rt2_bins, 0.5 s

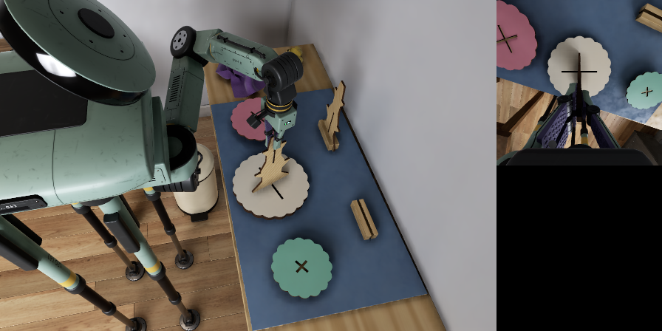R 502 41 240, 0 0 -100, 34 -94 0, 5. Base. Camera 313 -532 999, 11 55 -82, 98 -19 0

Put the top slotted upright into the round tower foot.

0 128 127 119 128 128 128 255 128 128 128
